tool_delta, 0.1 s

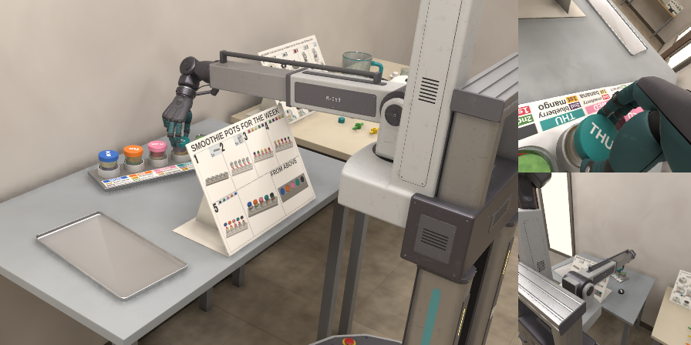R -198 834 1932, 0 100 0, -37 0 -93, 51, tips 16 13 122, 24 79 123, 6 79 123, -8 28 64, -17 31 56. Base. Camera 914, 3 44 90, 100 -6 0

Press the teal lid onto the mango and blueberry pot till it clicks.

R500500498500500500485t501521496i499487499m500487497r500500498l501500501 B500500500
